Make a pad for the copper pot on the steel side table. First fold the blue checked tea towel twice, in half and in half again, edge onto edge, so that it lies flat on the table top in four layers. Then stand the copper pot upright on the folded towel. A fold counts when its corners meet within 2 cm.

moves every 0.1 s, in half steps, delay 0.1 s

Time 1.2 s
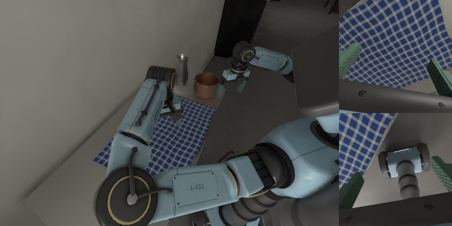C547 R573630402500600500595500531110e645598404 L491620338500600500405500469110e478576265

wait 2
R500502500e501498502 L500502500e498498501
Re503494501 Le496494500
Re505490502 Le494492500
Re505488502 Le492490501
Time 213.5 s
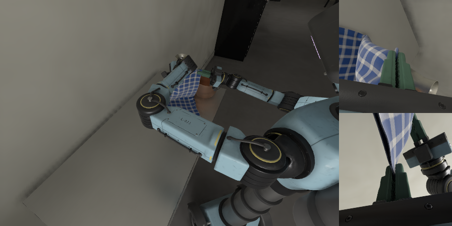C547 R535619433403477509484531406003e652637389 L493630432458570557490433574003e482593334

R507526466512496498500 L506522470
R505526466512494498500 L504522471
R503526467510494498500 L504524471502502499500
R505528466510496498500 L503526469
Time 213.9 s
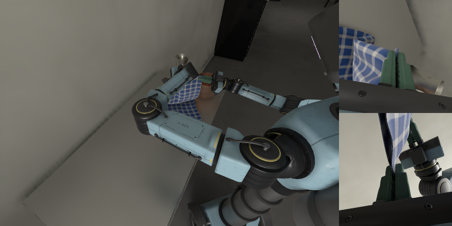C547 R536624426403478504487539409003e654641386 L494635426459570558490433574003e479596329

R506526464508496499500 L503530467503500501500
R507528466508496499500 L503530469
R505530468508496499500 L503532469503500501500
R503532469508494499500 L503532469
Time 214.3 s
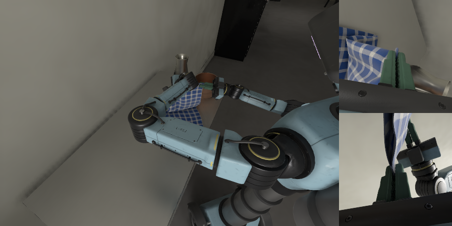C547 R538631419402478500490544411003e657646383 L495641419458569560491432572003e477599324

R503534467508494499500 L505532468502500499500
R502534470508496499500 L506530470
R502534471508496499500 L505532468502500499500
R502534470508496499500 L506532470
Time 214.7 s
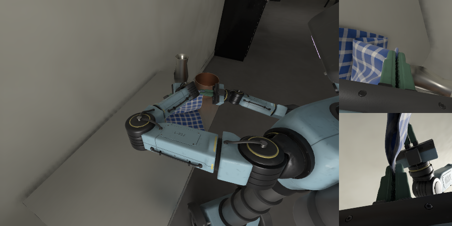C547 R538638412402479495493550414003e657650378 L496648412458568560491431572003e475602319

R503534467508496499500 L505532473503500501500
R503532469508496499500 L502530476
R504532471508496499500 L502530476e497504486
R503532473508496499500 L502530478
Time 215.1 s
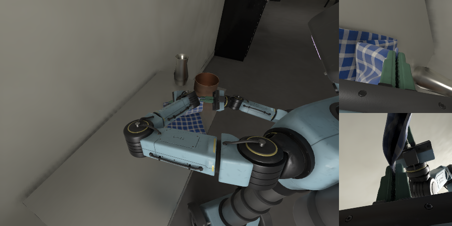C547 R539645405402480492496555417003e658653374 L497655406458567561491430571003e474604315

R504530475509496501500 L504528477502500499500
R504528477508498499500 L504524477
R503522480508498499500 L502520478
R504520482506498500500 L502516482
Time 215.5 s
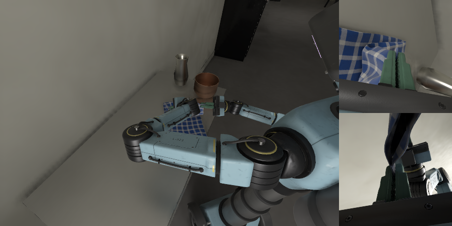C547 R540651400403481488498560420003e658655370 L498660401458567562491429570003e474606312

R503516484504498500500 L500514487
R500508489 L500510494
R500504494 L500506496
R500502496502500499500
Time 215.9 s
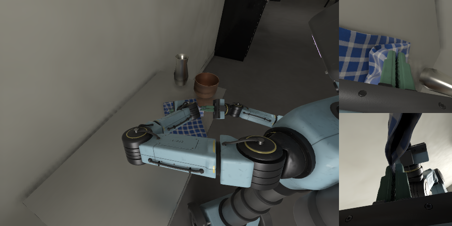C547 R540653398403481487498562421003e658657369 L498663399458567562491429570003e474607311

hold
hold
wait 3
R500496504 L501496502
R500492506498500501500 L500494504
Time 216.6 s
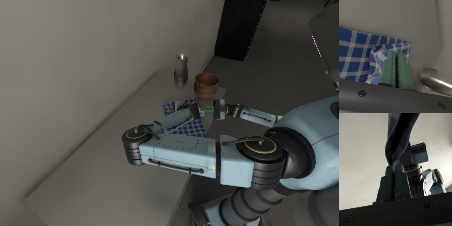C547 R540653398403481487498562422003e659656369 L498663399458567562491429570003e474607311

R498486511496500501500 L500490511
R497480514496500500500 L499486515
R494474519494502500500 L496480518
R494472525494502500500 L495476521
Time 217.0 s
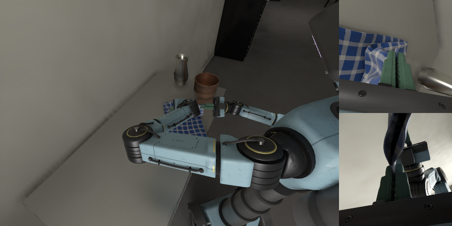C547 R539649401403480488498559419003e658655371 L497659402458567562491429570003e474606312

R495468527492502501500 L496474525
R496466529492504501500 L497470527
R496466529490504502500 L496470529
R494466530489504500500 L494470530
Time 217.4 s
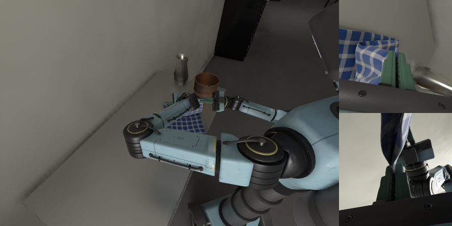C547 R538642407403479492495554416003e657652375 L497653408458567562491430570003e475604316

R495466532489504500500 L494470530498500501500
R495466534489504500500 L496470529
R495466534488504502500 L497470531
R493464534488504502500 L498470530
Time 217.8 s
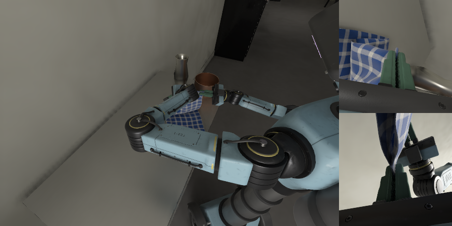C547 R537634414402478496493546412003e656648380 L495647415458567561491430571003e476601320

R495464532487504500500 L499470532497500499500
R497462533485504501500 L499470532
R498464535486506503500 L500466534497500499500e511478530
R495466534486506503500 L497466533
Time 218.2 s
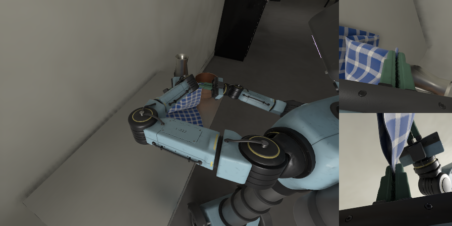C547 R536627422403477502489537408003e655644384 L495640422458569560491432572003e478598326

R495468532485506501500 L495468534496500501500
R495472534485506501500 L496472536
R496480536486504503500 L498480535497498499500
R495484538488504502500 L498488535497500499500
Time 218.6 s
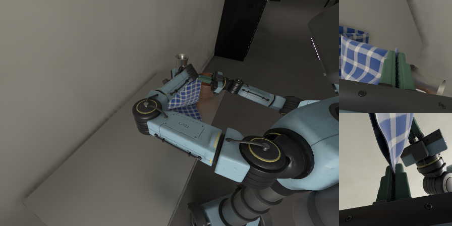C547 R535621429403476508486527405003e653641387 L495634429458570558490433574003e481595332

R492486543486506503500 L495492538497500499500
R495488551486506503500 L494494541498500501500
R494488553485506501500 L496498542498500501500
R493490550485506501500 L496498542497500499500
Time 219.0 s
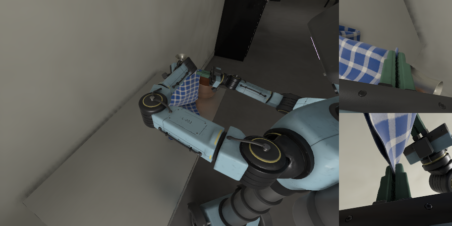C547 R534618439404476514482517403003e648637389 L493633438458572556490435576003e486594339

R494492541488506502500 L495498534497500499500
R495494527492504503500e485482506 L498500524498500501500
R500498511 L499504509
R502506495502500499500 L501506497
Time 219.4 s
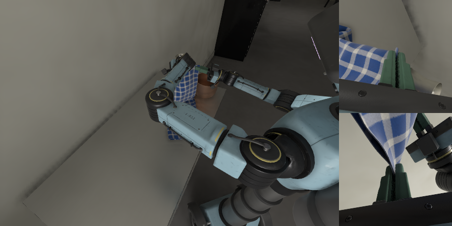C547 R533617446405475518479511403003e645633391 L493633443458573555490437577003e490594343

R503514484506498498500 L501512485502500499500
R504516475510498498500 L502514478
R505516473510498498500 L502514476503500501500
R505512473510496498500 L504512475503500501500
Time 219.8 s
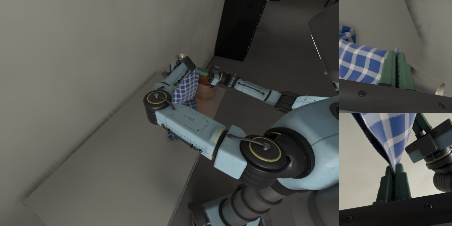C547 R533620441404475515480517403003e647636389 L493636439458572556491435576003e487596340

R503514469512496498500 L504514475502500499500
R502516465512496498500 L502514476502500499500
R504516464512496498500 L503512473
R506516464512496498500 L502512471503500501500
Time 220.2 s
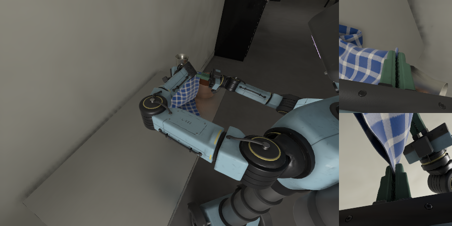C547 R534623434403476511483525405003e650640387 L494639434458571557490434575003e484597336

R508516463512496498500 L504514471
R507518466512494498500 L506516470502500499500
R505516468513494500500 L507518472504500499500
R505518468513496500500 L503518473
